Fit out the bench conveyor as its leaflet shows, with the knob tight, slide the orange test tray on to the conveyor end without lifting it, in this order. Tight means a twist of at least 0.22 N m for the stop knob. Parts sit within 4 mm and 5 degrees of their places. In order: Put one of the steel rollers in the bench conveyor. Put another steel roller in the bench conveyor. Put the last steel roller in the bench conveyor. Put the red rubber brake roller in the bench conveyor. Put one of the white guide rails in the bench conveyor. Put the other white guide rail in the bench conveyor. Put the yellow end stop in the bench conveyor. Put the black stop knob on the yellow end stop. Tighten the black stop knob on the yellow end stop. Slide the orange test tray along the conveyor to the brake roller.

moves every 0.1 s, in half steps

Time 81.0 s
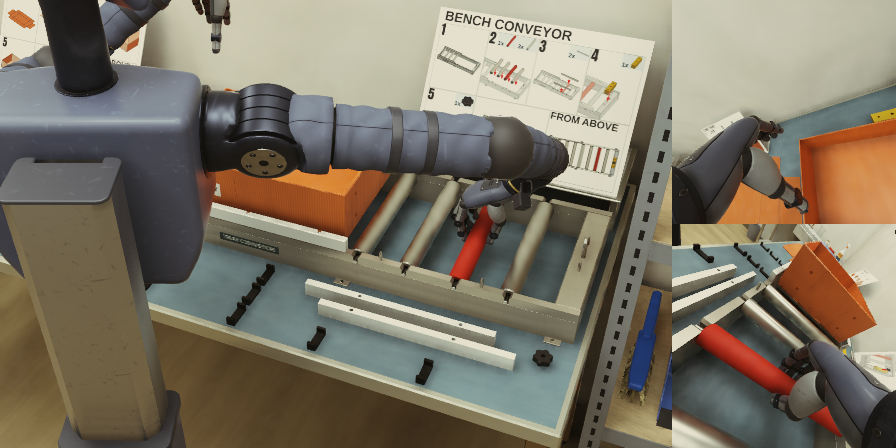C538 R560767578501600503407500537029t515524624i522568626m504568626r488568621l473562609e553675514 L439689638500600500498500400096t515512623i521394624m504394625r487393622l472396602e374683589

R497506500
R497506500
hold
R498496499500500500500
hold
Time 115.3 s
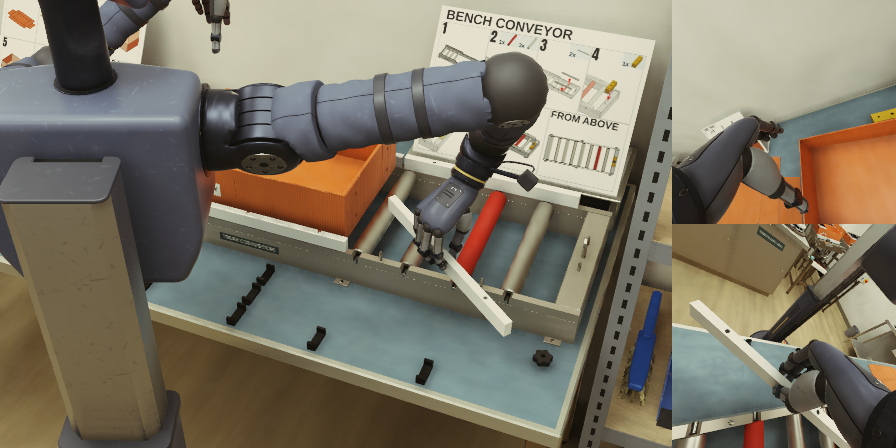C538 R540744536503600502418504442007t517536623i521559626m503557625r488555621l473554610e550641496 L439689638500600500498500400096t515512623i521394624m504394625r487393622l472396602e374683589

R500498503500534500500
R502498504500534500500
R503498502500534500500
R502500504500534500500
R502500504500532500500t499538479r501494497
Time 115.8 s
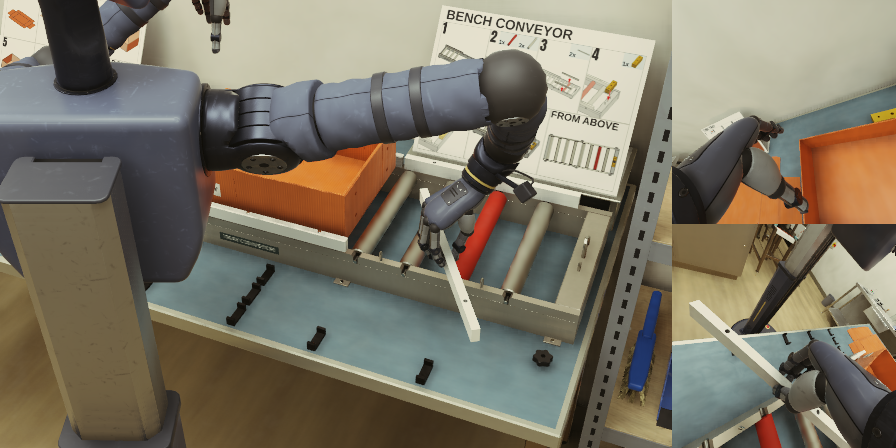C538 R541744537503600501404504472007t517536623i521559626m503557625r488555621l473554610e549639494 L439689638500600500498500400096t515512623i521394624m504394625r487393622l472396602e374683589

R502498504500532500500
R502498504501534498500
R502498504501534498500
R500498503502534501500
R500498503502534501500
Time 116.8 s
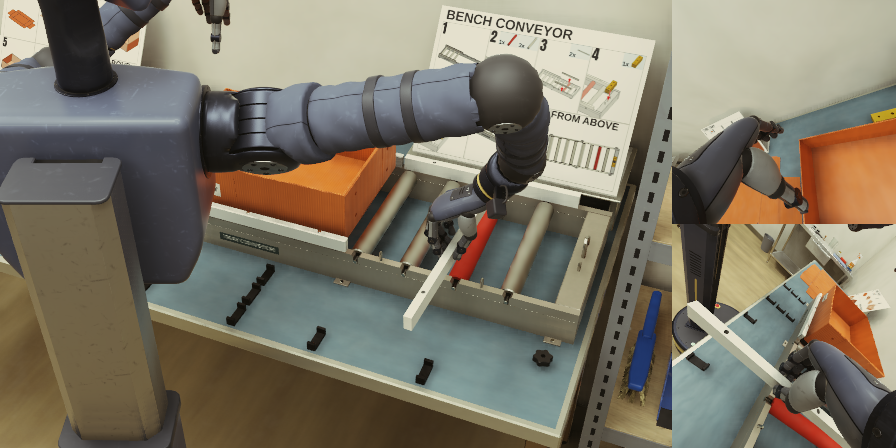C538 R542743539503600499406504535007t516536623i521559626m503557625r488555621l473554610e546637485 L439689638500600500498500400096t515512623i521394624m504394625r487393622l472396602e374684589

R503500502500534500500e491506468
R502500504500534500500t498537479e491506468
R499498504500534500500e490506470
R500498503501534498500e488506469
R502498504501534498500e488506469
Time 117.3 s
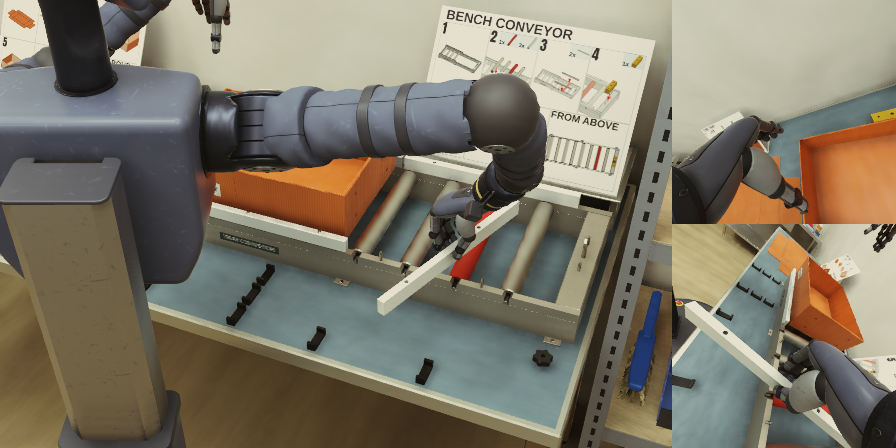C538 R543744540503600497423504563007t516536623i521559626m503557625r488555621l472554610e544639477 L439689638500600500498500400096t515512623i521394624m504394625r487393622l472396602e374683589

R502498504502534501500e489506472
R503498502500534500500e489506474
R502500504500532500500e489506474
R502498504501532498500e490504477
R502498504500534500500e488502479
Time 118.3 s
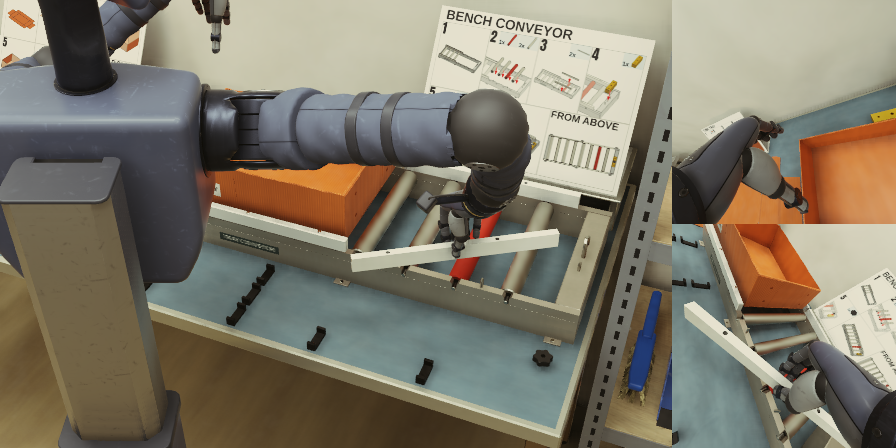C538 R544744543501600497477503597007t515536623i521559626m503557625r488556621l472554610e539637468 L439689638500600500498500400096t515512623i521394624m504394625r487393622l472396602e374683589

R496506509500532500500
R492506514501534498500
R492506514501532498500
R490506513500530497500
R492506511500528497500e511472568
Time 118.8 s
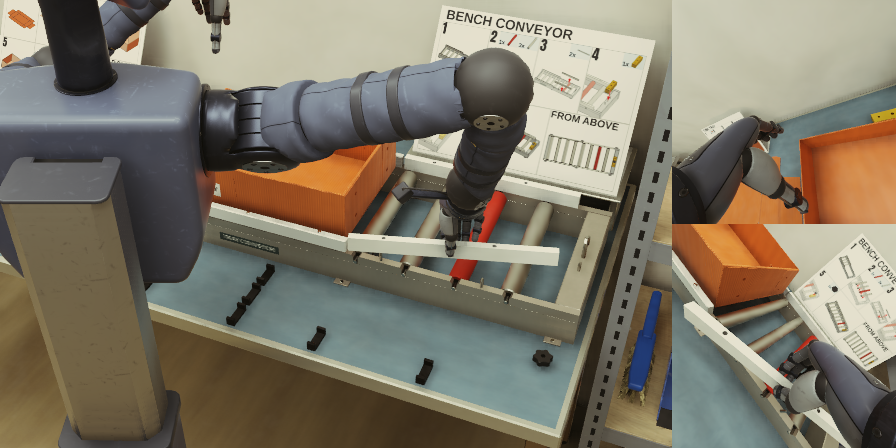C538 R542745546501600497507503600007t515536623i521559626m503557625r488556621l472554610e542630481 L439689638500600500498500400096t515512623i521394624m504394625r487393622l472396602e374683589

R492508511501524498500
R493508510501520498500e509492547
R494512505500516500500
R493518502500510500500e512508534
R496520502
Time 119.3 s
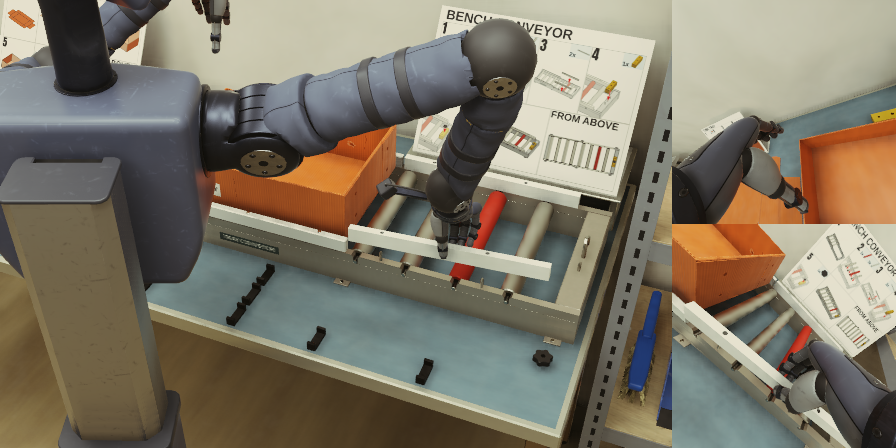C538 R541749548501600497524503597007t515536623i521559626m503557625r488556621l472554610e545628493 L439689638500600500498500400096t515512623i521394624m504394625r487393622l472396602e374683589

R496516502500502500500
R499510502
hold
R498500499
hold
hold
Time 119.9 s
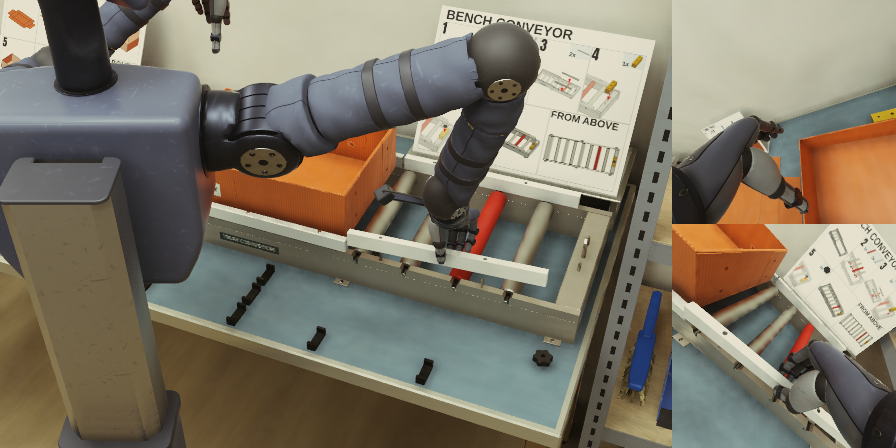C538 R540752548501600497525503597007t515536623i521559626m503557625r488556621l472554610e547631495 L439689638500600500498500400096t515512623i521394624m504394625r487393622l472396602e374683589

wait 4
R500500500t499537480m502487493r500492496
R500502500502502501500
R498504499504504501500
R498504499504504501500m499488494
R497504500504502501500
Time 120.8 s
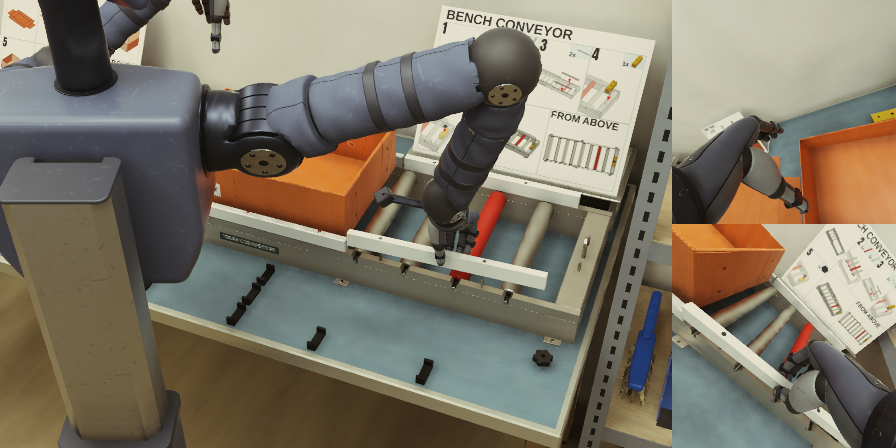C538 R540753548500600499527501596007t515535623i522558626m505557625r487555621l472554610e547632494 L439689638500600500498500400096t515512623i521394624m504394625r487393622l472396602e374683589

R500504500503502502500
R500502500503502502500
hold
hold
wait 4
R498500499
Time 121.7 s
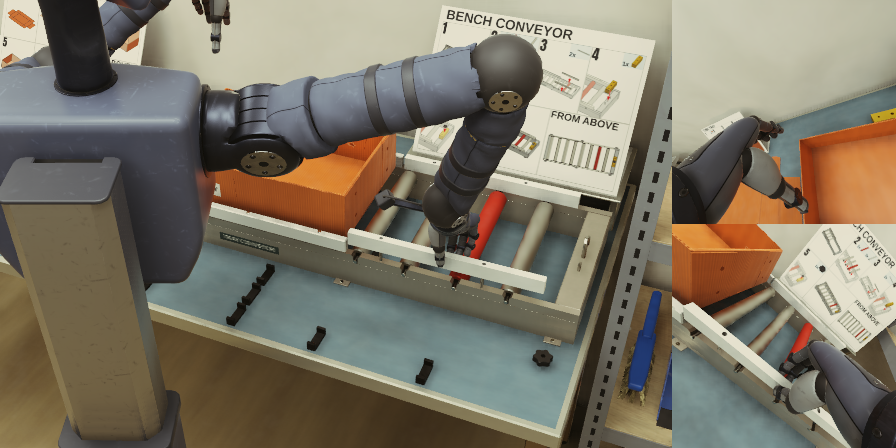C538 R540754548499600501528499596007t515535623i521558626m503557625r487555621l472554610e547634493 L439689638500600500498500400096t515512623i521394624m504394625r487393622l472396602e374683589

R498502499
R499504502
R499504502499502502500
R500506500
R500506500500500500500
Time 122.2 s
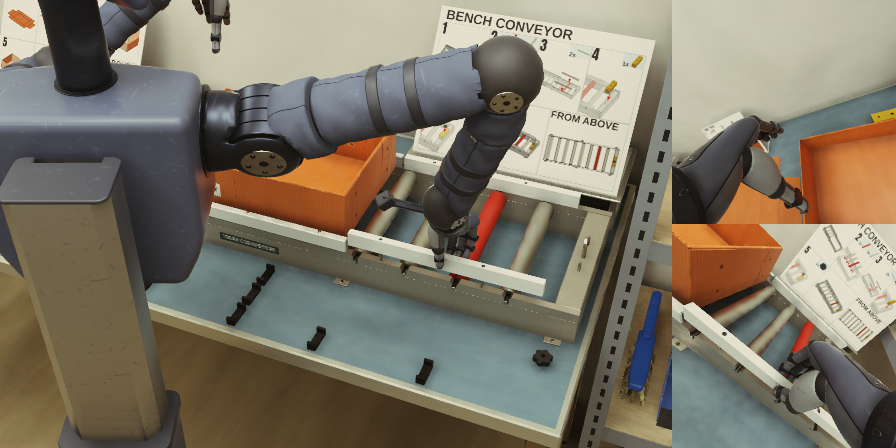C538 R540755548498600501529500596007t515535623i521558626m503557625r487555621l472554610e548635494 L439689638500600500498500400096t515512623i521394624m504394625r487393622l472396602e374683589

R498506499
R498506499
R500506500
R500506500
R500508500
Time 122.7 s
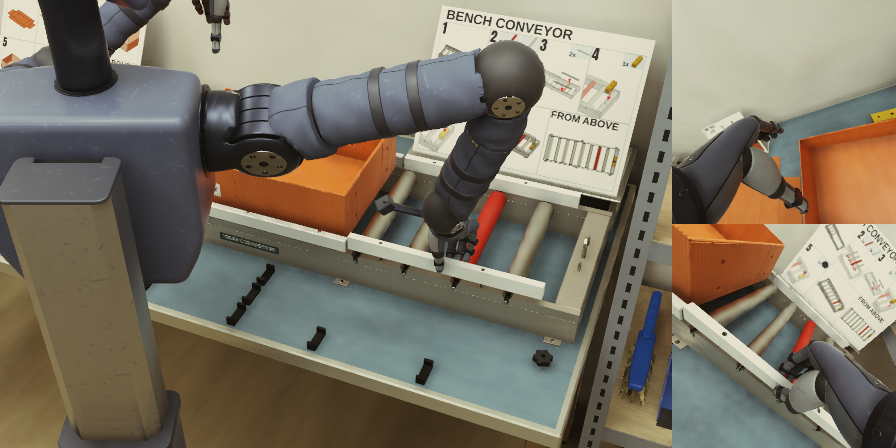C538 R540757548498600501529500596007t515535623i521558626m503557625r487555621l472554610e549637495 L439689638500600500498500400096t515512623i521394624m504394625r487393622l472396602e374683589

R498508499
R498506499
R498506499
R500506500
R500506500
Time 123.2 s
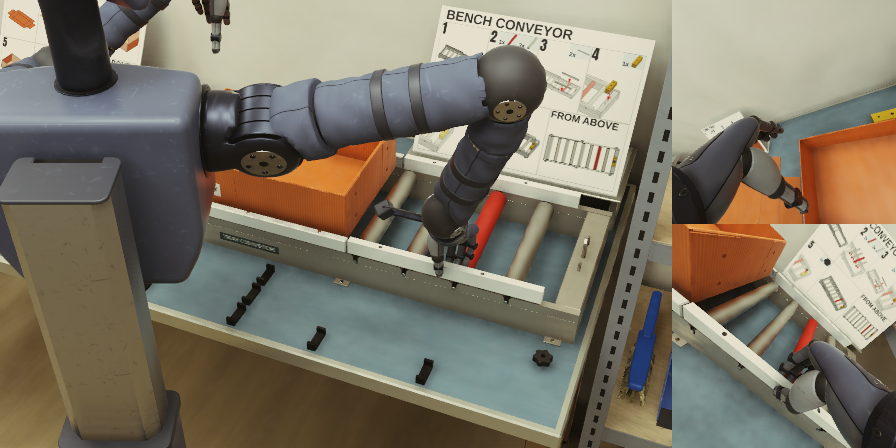C538 R540759548498600501529500596007t515535623i521558626m503557625r487555621l472554610e550639496 L439689638500600500498500400096t515512623i521394624m504394625r487393622l472396602e374683589

R500506500
R500506500
R500498500
hold
hold
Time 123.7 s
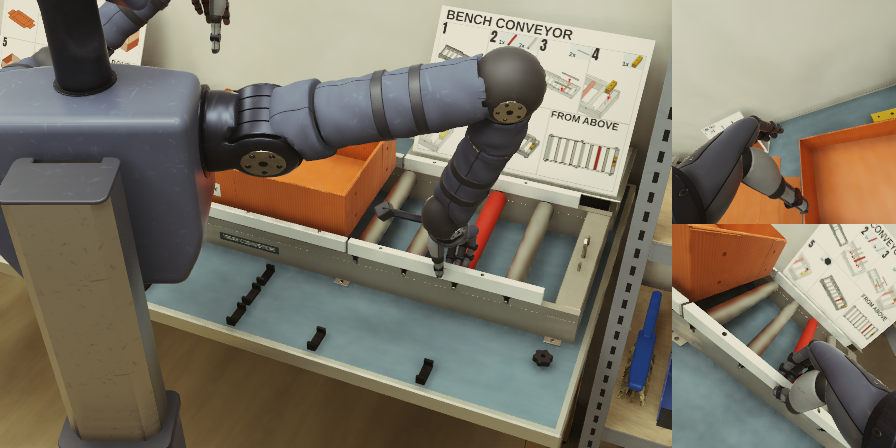C538 R540760548499600501529500596007t515535623i521558626m503557625r487555621l472554610e550639496 L439689638500600500498500400096t515512623i521394624m504394625r487393622l472396602e374683589

hold
hold
hold
R500500500t499531486i498478490m501490495r502493497
Rt499512496i499491497m501496498r501497499
Rt500499500i499501500m500501500r500501500l500501500
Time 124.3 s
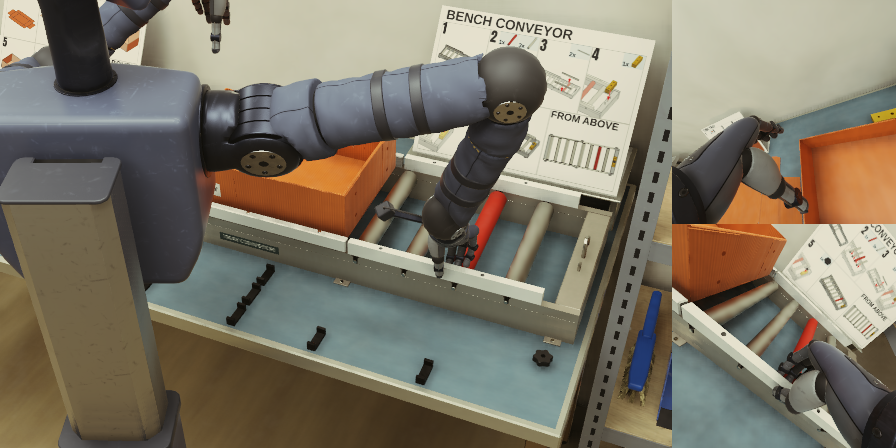C538 R540760548499600501529500596009t516534624i522559626m504557625r488555621l472554610e550639496 L439689638500600500498500400096t515512623i521394624m504394625r487393622l472396602e374683589

Rt499499500i499502500m500502500r499502500l500502500
Rt499498499i500504500m499503500r499504500l500504500
Rt499497500i500504500m500504500r500504500l500505500
Rt500490500i500510500m500511500r500510500l500514500
Rt500483501i500517500m501516500r500515501l500517500
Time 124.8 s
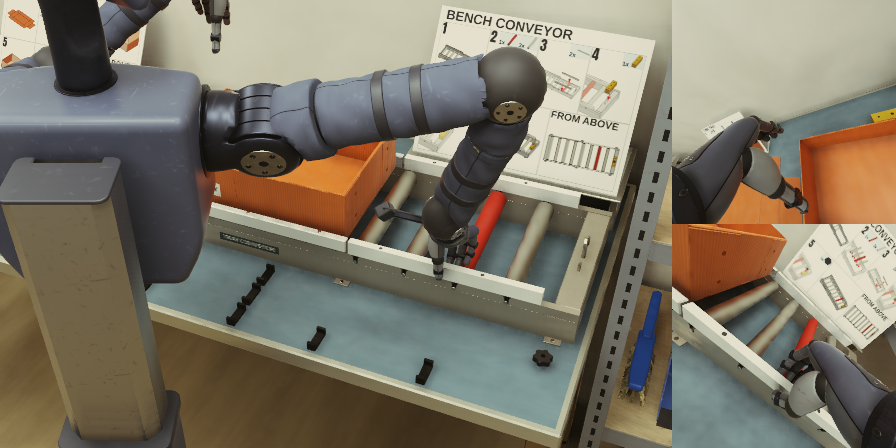C538 R540760548499600501529500596026t515526624i521568626m503566625r487564621l473566610e550639496 L439689638500600500498500400096t515512623i521394624m504394625r487393622l472396602e374683589

Rt500484501i500515500m500517500r500519501l500520500
Rt500490500m500511500r500513500
Rm500505500r500507500l500508499
hold
hold
hold
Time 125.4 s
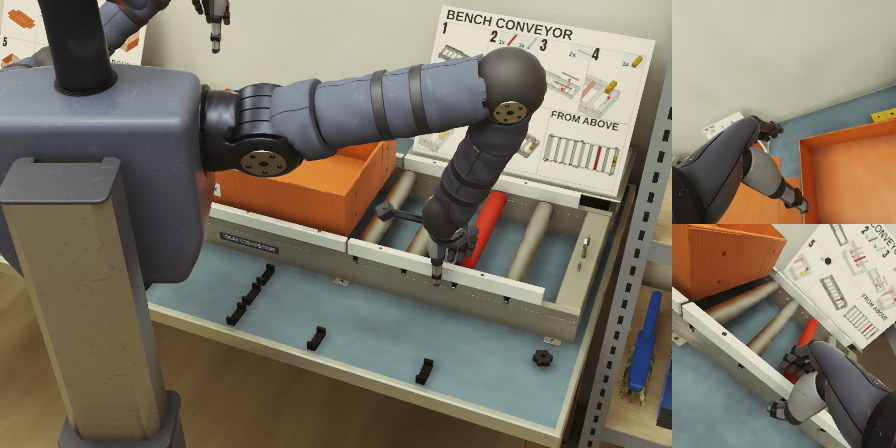C538 R540760548499600501529500596052t515513624i521580626m504580625r487580622l473583609e550639496 L439689638500600500498500400096t515512623i521394624m504394625r487393622l472396602e374683589

hold
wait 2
Re501494518
Re502490531
Re500490533
Re499492532
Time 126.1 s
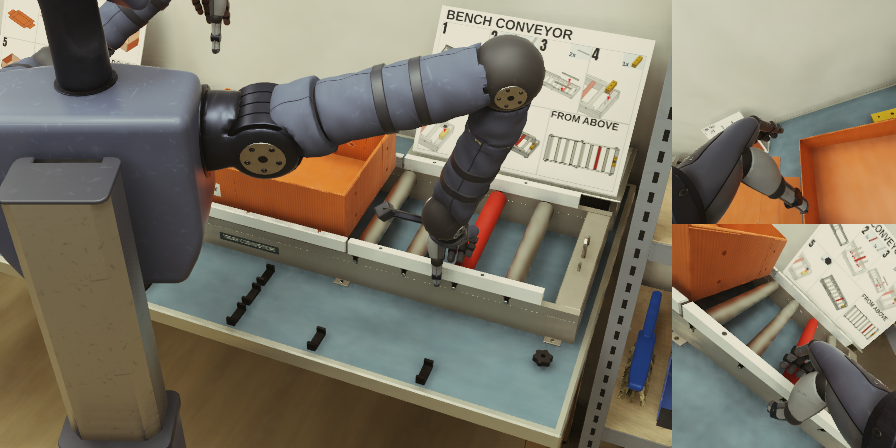C538 R540760548499600501529500596052t515513624i521580626m504580625r487580622l473583609e550638501 L439689638500600500498500400096t515512623i521394624m504394625r487393622l472396602e374683589

Re499492532
Re500492533
Re499492534
Re498494536
Re496494535
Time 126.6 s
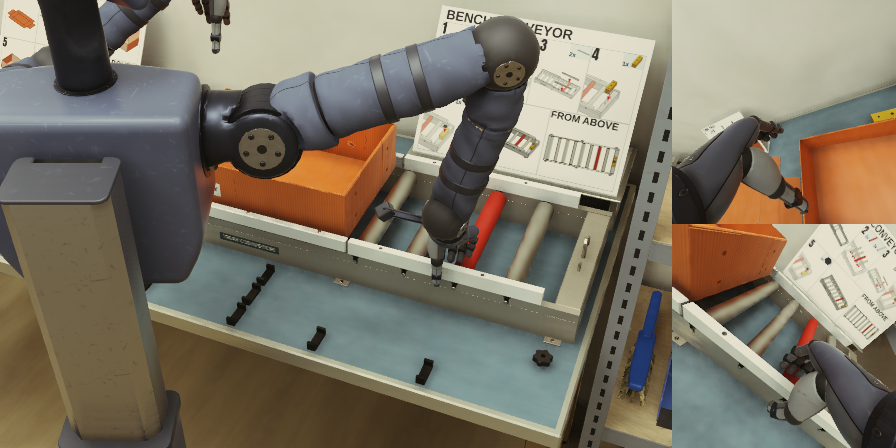C538 R540760548498600501529500596052t515513624i521580626m504580625r487580622l473583609e550636510 L439689638500600500498500400096t515512623i521394624m504394625r487393622l472396602e374683589

Re495494536
Re496496539
R498498499e496496539
R500490500
R499482502
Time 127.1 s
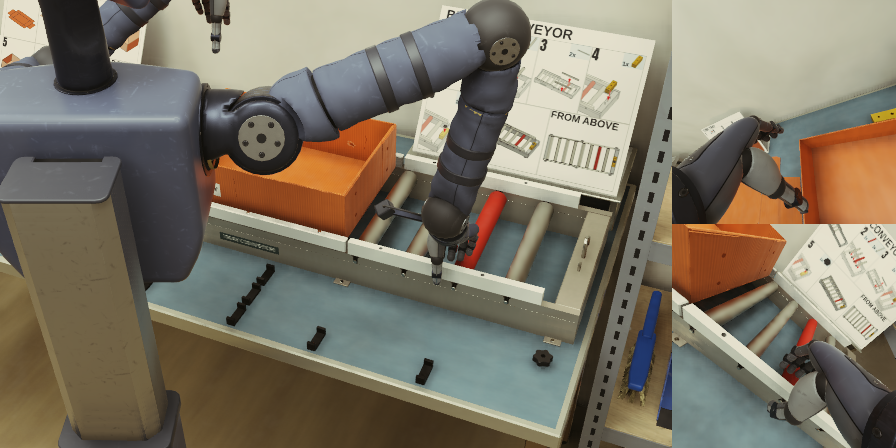C538 R540758549499600501529500596052t515513624i521580626m504580625r487580622l473583609e548634519 L439689638500600500498500400096t515512623i521394624m504394625r487393622l472396602e374683589

R499466502
R499452504500500497500
R505448524497496498500
R508450549496490499500
R514462571496484499500
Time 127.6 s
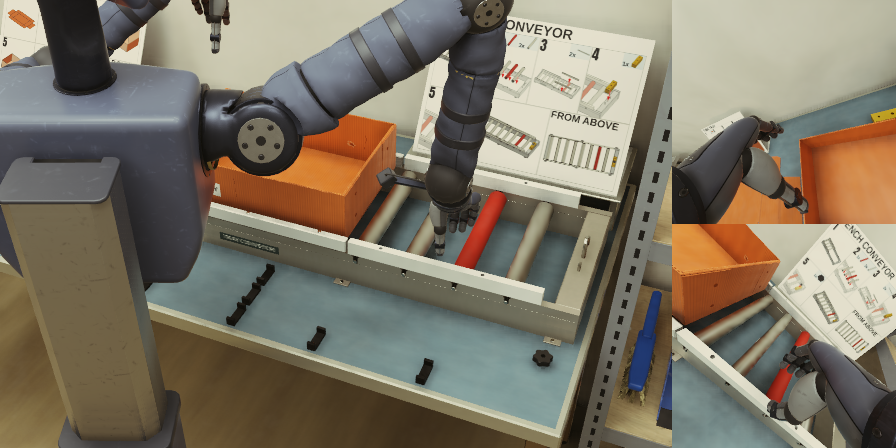C538 R541746556500600499524501597052t515513624i521580626m504580625r487580622l473583609e542621522 L439689638500600500498500400096t515512623i521394624m504394625r487393622l472396602e374683589

R519476584496480499500
R523482590494478501500
R521484591496476502500
R520484590497476500500
R521482588496476499500
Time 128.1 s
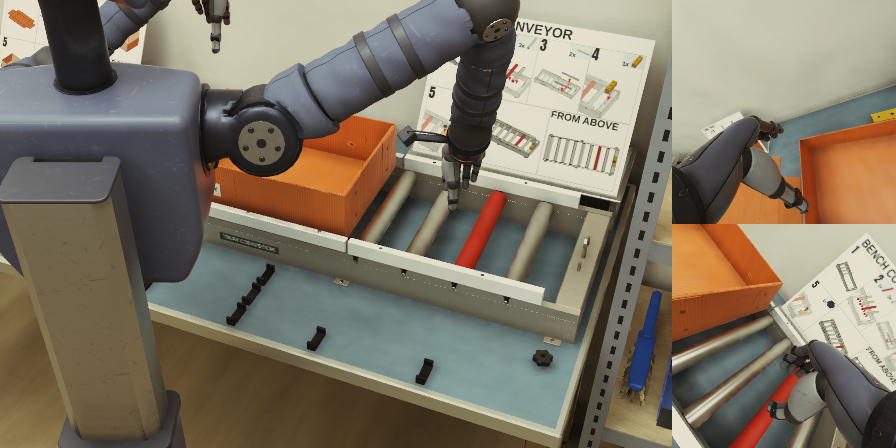C538 R547741581500600494502506600052t515513624i521580626m504580625r487580622l473583609e543623519 L439689638500600500498500400096t515512623i521394624m504394625r487393622l472396602e374683589

R523482590496478499500
R520484590497478500500
R515486576497480500500
R507488560496486499500
R499490554496488499500e515592504
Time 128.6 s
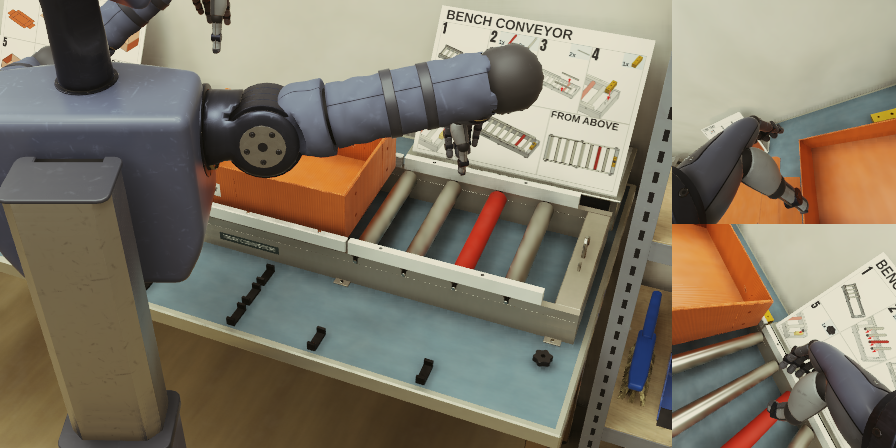C538 R551737601502599490485511598052t515513624i521580626m504580625r487580622l473583609e552647513 L439689638500600500498500400096t515512623i521394624m504394625r487393622l472396602e374683589

R493488545497492500500e514642485
R491486536498500499500e501660486
R482482537498502499500e490628510 Le498496499
R482486531496504499500
R471480538498504499500e478564539
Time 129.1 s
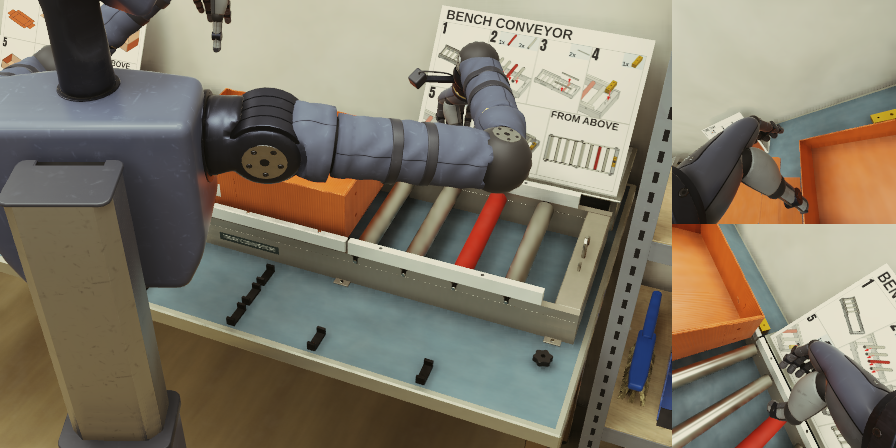C538 R547734611502599487485513598052t515513624i521580626m504580625r487580622l473583609e552680514 L440689638500600500498500400096t515512623i521394624m504394625r487393622l472396602e374683590

R457482547496506499500
R447472563494510498500
R441470568494512498500
R443468569494512498500
R443472569493516500500e451530595
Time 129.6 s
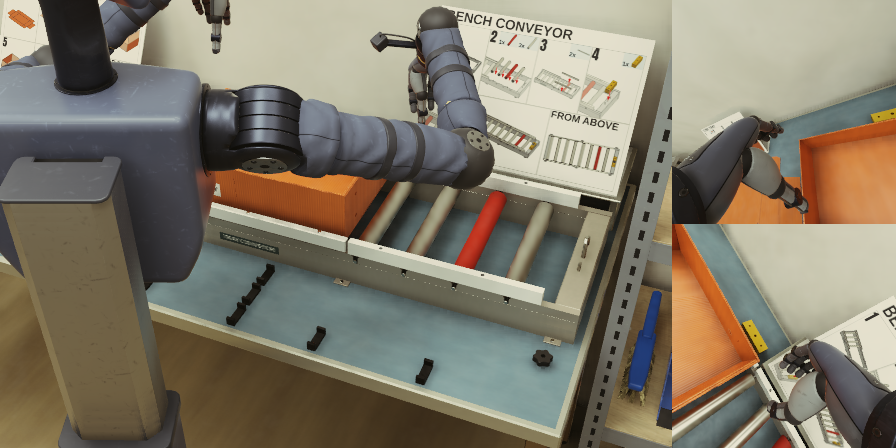C538 R533727628501598481495519598052t515513624i521580626m504580625r487580622l473583609e544693534 L439689638500600500498500400096t515512623i521394624m504394625r487393622l472396602e374683589

R441478571493520500500
R443490572496526499500
R449498574496530499500
R452502574497532500500
R453506572497532500500
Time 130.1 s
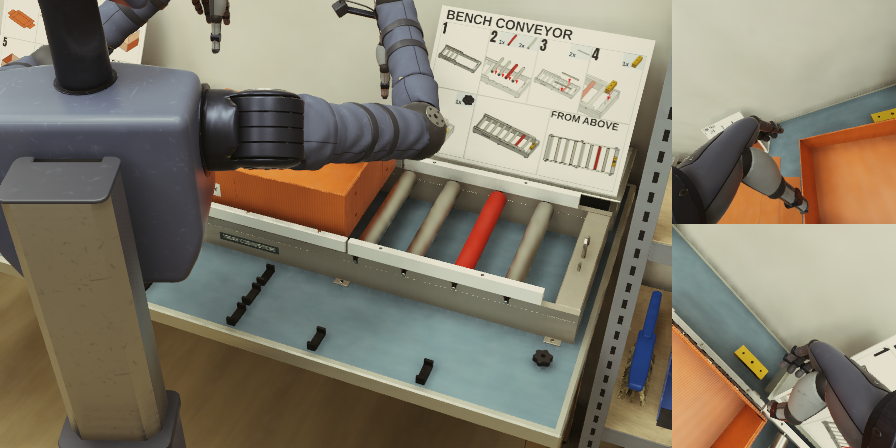C538 R518725648494597476521524595052t515513624i521580626m504580625r487580622l473583609e528696559 L439689638500600500498500400096t515512623i521394624m504394625r487393622l472396602e374683589

R461524568497532500500
R469544562498528499500
R482564541500520500500
R496576519500510500500
R504574505
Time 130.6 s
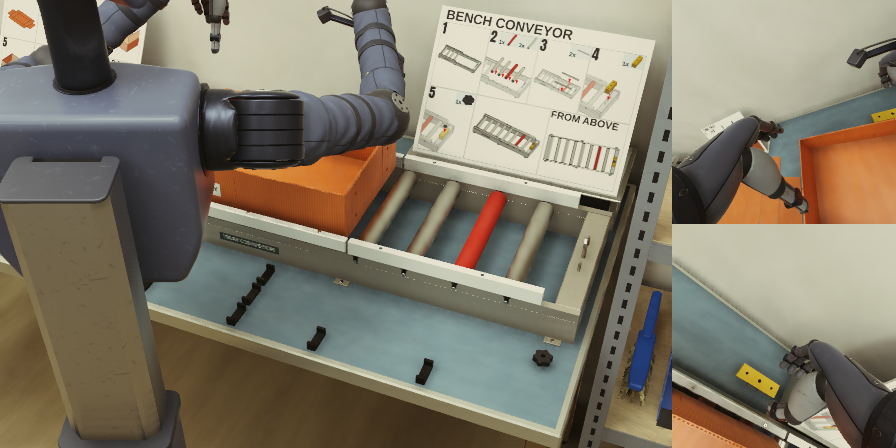C538 R512739660490596475538527588052t515513624i521580626m504580625r487580622l473583609e514696570 L439689638500600500498500400096t515512623i521394624m504394625r487393622l472396602e374683589

R503560500
R501542498
R500524500
R500512500
hold
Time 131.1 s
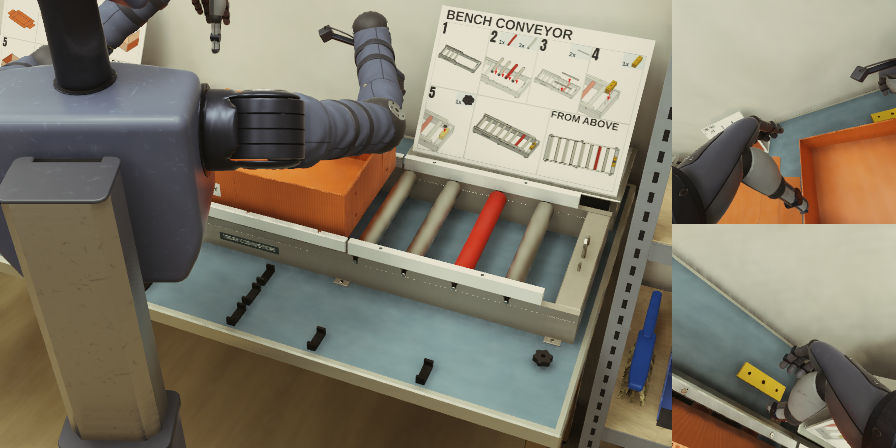C538 R513748660490597476538526589052t515513624i521580626m504580625r487580622l473583609e512700570 L439689638500600500498500400096t515512623i521394624m504394625r487393622l472396602e374683589

hold
hold
R498504499e504504498 L500504500e504508498
R498516499e504518498 L500516500e504522498
R500530500e503534500 L500532500e500534500
R502540501500502500500e501542498 L500542500e500542500
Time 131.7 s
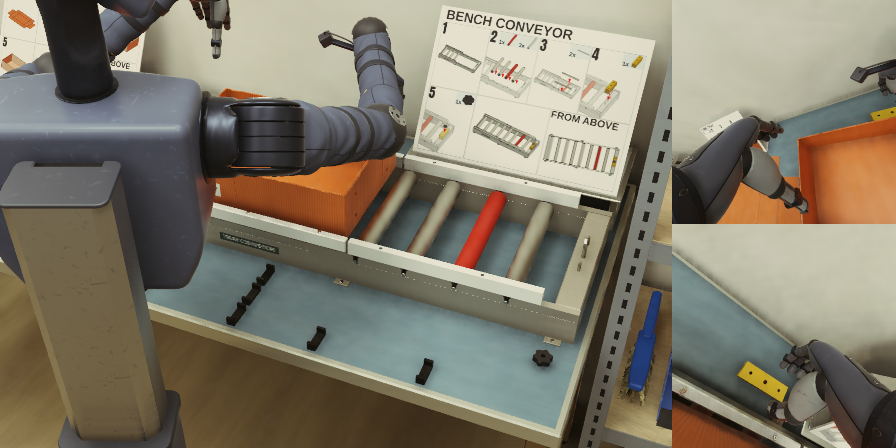C538 R513751660490597476538526589052t515513624i521580626m504580625r487580622l473583609e513704570 L439693638500600500498500400096t515512623i521394624m504394625r487393622l472396602e374687589

R502540501e500540500 L499540502e500540500
R500528500e500530500 L500528500e500528500
R498512499
hold
hold
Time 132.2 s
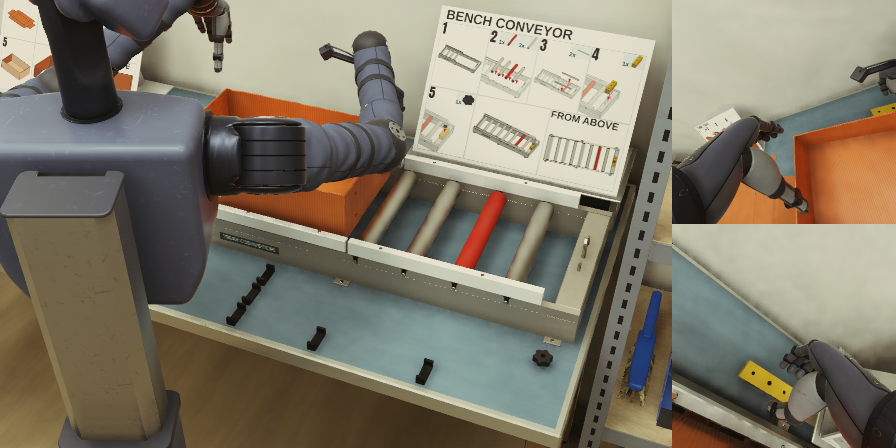C538 R513758660490597476539526588052t515513624i521580626m504580625r487580622l473583609e513710570 L439699638500600500498500400096t515512623i521394624m504394625r487393622l472396602e374693589

hold
hold
hold
R500504500
R498508499
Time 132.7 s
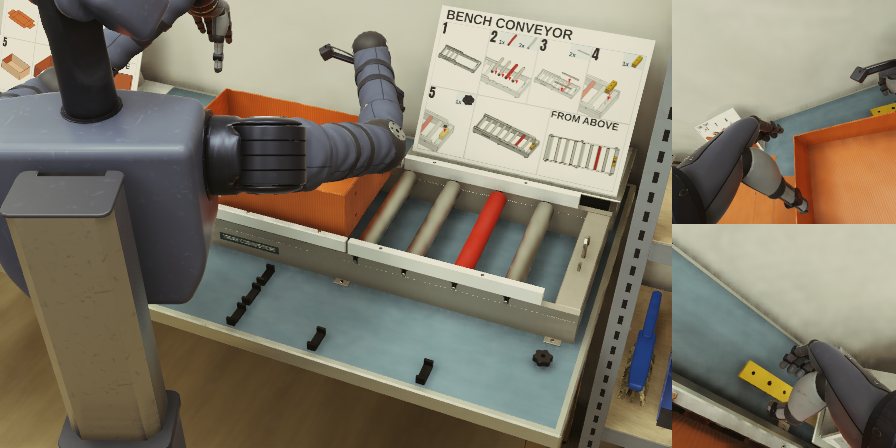C538 R513758660490597476539526588052t515513624i521580626m504580625r487580622l473583609e512710570 L439699638500600500498500400096t515512623i521394624m504394625r487393622l472396602e374693589

R498510499500498500500
R500512500
R500512500
R500510500
R500510500
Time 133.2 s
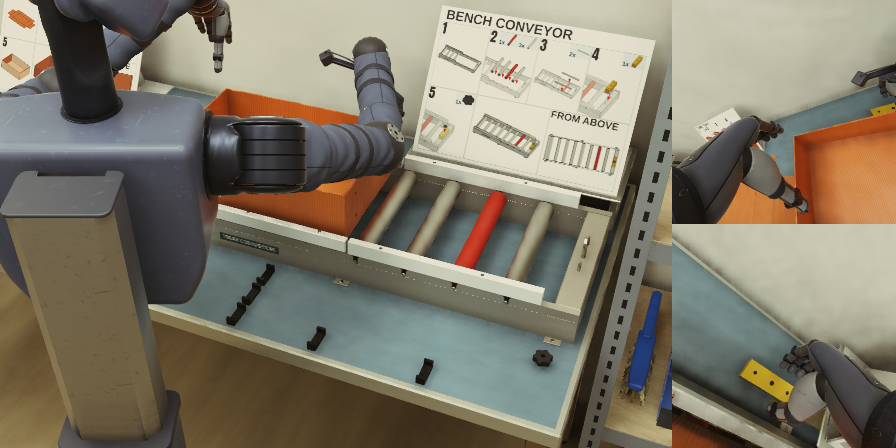C538 R513761660490597476538526589052t515513624i521580626m504580625r487580622l473583609e512711569 L439699638500600500498500400096t515512623i521394624m504394625r487393622l472396602e374693589

R500512500
R500512500500498500500
R499510502
R499510502
R500510500
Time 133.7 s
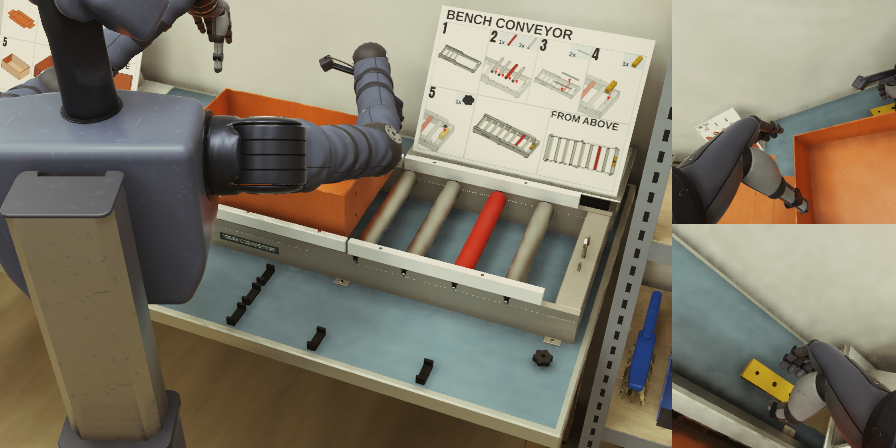C538 R512764660490597476537526589052t515513624i521580626m504580625r487580622l473583609e511711570 L439699638500600500498500400096t515512623i521394624m504394625r487393622l472396602e374693589

R501512498
R500512500
R498510499
R498510499
R500512500
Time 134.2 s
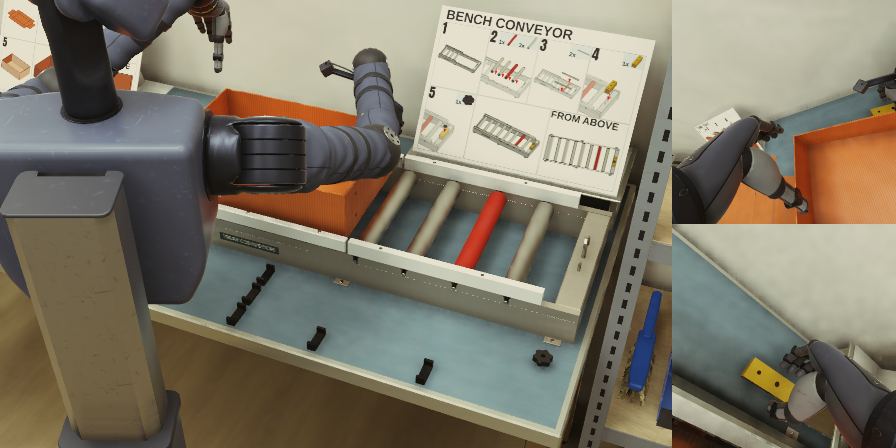C538 R513767660490597476537526589052t515513624i521580626m504580625r487580622l473583609e510712569 L439699638500600500498500400096t515512623i521394624m504394625r487393622l472396602e374693589

R500512500500498500500
R500510500
R498510499
R498512499
R500512500
